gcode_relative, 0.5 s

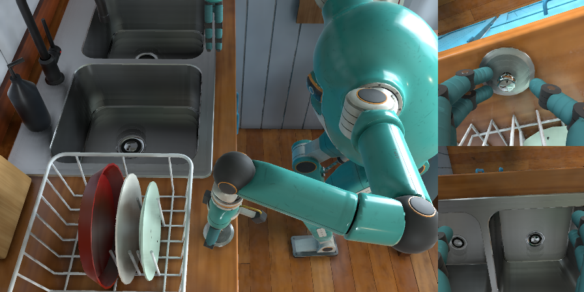R 439 -2 1117, 0 0 -100, 0 100 0, 126, tips 0 -75 146, 12 74 147, -12 74 147. L 426 464 946, 14 -3 -99, 34 94 2, 40, tips 0 29 146, 12 -28 146, -12 -28 147. Camera 411 857 1775, 1 -60 -80, -100 -2 0

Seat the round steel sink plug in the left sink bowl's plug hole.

T2 G91 G1 X0.1 Y-1.7 Z2.5 A0.0 B0.0 C0.0 S25.6
T2 M100 (thumb) 0.0 -8.1 -0.1
T2 M100 (index) 0.0 6.5 -0.4
T2 M100 (middle) 0.0 8.5 -0.1
